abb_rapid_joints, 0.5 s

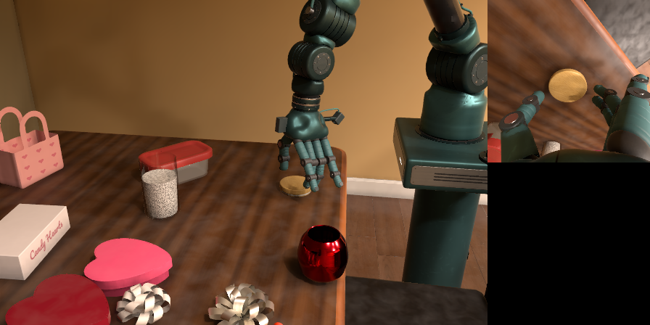R joints -40 31 122 0 21 -92, 398 320 47, 7 7 -99, -67 74 0, 83, tips 0 -52 145, 35 99 133, 12 50 147, -12 50 147, -35 102 130. Camera 316 1294 508, 19 -89 -41, -98 -20 -2
MoveAbsJ [-40.1,31.4,121.5,-0.3,21.2,-91.9], vmax, fine, tool0;
g_MoveTo 83.3;
Set_thumb [0.0,-51.8,144.6];
Set_index [34.5,98.6,132.7];
Set_middle [11.5,49.9,146.8];
Set_ring [-11.5,49.5,146.6];
Set_little [-34.5,101.6,129.6];

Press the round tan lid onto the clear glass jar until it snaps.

MoveAbsJ [-40.1,34.0,122.1,-0.3,17.9,-91.9], vmax, fine, tool0;
g_MoveTo 83.1;
Set_thumb [0.0,-52.6,144.6];
Set_index [34.5,101.9,130.0];
Set_middle [11.5,49.1,146.8];
Set_ring [-11.5,49.1,146.6];
Set_little [-34.5,103.2,129.2];
